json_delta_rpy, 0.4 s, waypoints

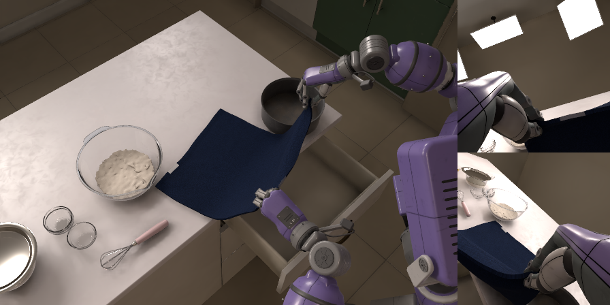R 332 -487 1146, 16 11 -98, 97 -20 14, 0, tips 15 39 125, 21 51 126, 4 50 125, -12 47 122. L 442 -191 1147, 31 -63 -71, -66 40 -64, 0, tips 13 -39 124, 22 -50 126, 3 -52 127, -11 -44 120. Camera 510 310 2047, 3 -57 -82, -100 -5 0

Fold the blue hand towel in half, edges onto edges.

{"right": {"position": {"x": -8.4, "y": 3.2, "z": 16.2}, "rotation": {"roll": 0.2, "pitch": 1.5, "yaw": 0.1}, "thumb": {"thumb_x": 2.8, "thumb_y": 28.0, "thumb_z": -13.2}, "index": {"index_x": -2.3, "index_y": -18.4, "index_z": -8.2}, "middle": {"middle_x": 0.9, "middle_y": -6.4, "middle_z": -3.6}, "ring": {"ring_x": 0.0, "ring_y": 0.6, "ring_z": -0.1}}, "left": {"position": {"x": -7.7, "y": 9.5, "z": 26.1}, "rotation": {"roll": 0.2, "pitch": 1.4, "yaw": 0.0}, "thumb": {"thumb_x": 5.5, "thumb_y": -26.5, "thumb_z": -11.9}, "index": {"index_x": -3.3, "index_y": 16.7, "index_z": -7.7}, "middle": {"middle_x": 1.5, "middle_y": 11.7, "middle_z": -6.1}, "ring": {"ring_x": 0.0, "ring_y": 0.2, "ring_z": -0.1}}}
